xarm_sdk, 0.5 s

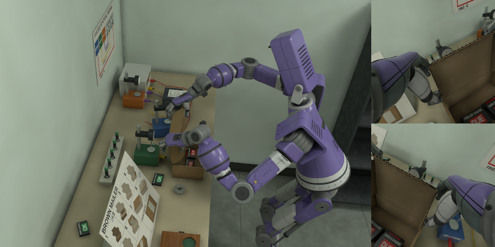R 622 -3 189, 1 31 -95, 94 33 12, 60, tips 14 9 124, 21 84 125, 4 84 126, -13 85 122. L 579 216 189, 14 -28 -95, -99 -6 -13, 60, tips 14 -9 124, 21 -84 125, 4 -84 125, -12 -85 121. Base. Camera 216 1538 1425, 18 -76 -62, -96 -27 5
right.set_servo_cartesian([622.3, -3.3, 188.9, 172.9, -16.6, 111.6])
right.set_gripper_position(530)
right.move_thumb(14.0, 9.5, 124.2)
right.move_index(21.4, 84.1, 125.5)
right.move_middle(3.6, 84.5, 125.6)
right.move_ring(-12.7, 84.7, 121.6)
left.set_servo_cartesian([578.8, 215.6, 188.9, -172.5, -16.4, -88.6])
left.set_gripper_position(533)
left.move_thumb(14.2, -9.1, 124.4)
left.move_index(21.3, -84.2, 125.3)
left.move_middle(4.0, -84.3, 125.1)
left.move_ring(-12.2, -84.6, 121.3)
base.move(0.0, 0.0, 0.0)

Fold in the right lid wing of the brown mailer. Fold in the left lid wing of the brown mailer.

right.set_servo_cartesian([616.7, 6.5, 188.6, 173.0, -20.3, 123.4])
right.set_gripper_position(529)
right.move_thumb(16.6, 10.1, 124.1)
right.move_index(21.4, 84.3, 125.5)
right.move_middle(3.7, 84.6, 125.6)
right.move_ring(-12.7, 84.5, 121.6)
left.set_servo_cartesian([577.0, 203.3, 189.0, -173.2, -20.5, -101.2])
left.set_gripper_position(528)
left.move_thumb(16.6, -9.4, 124.5)
left.move_index(21.3, -84.3, 125.3)
left.move_middle(4.1, -84.4, 125.1)
left.move_ring(-12.2, -84.7, 121.3)
base.move(0.1, 0.1, 0.0)
